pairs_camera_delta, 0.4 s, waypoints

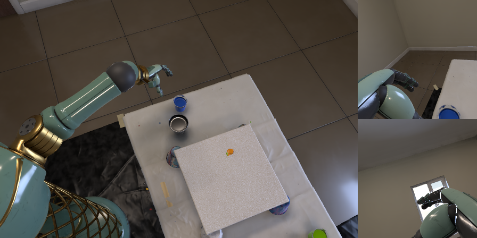R -192 355 525, 33 -76 56, 88 4 -47, 81, tips 13 -10 103, 18 89 104, 3 89 105. L -48 -127 1089, 44 52 73, -32 85 -41, 77, tips 13 5 105, 18 -84 105, 3 -84 105. Camera 1112, 1 -42 -91

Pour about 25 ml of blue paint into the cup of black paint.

R: position x=+0 y=+0 z=+0 rotation rx=+0.1 ry=+0.1 rz=-0.1 | L: position x=+4 y=+21 z=+72 rotation rx=+2.1 ry=-3.4 rz=+1.7 thumb thumb_x=+0 thumb_y=+0 thumb_z=+0 index index_x=+0 index_y=+0 index_z=+0 middle middle_x=+0 middle_y=+0 middle_z=+0
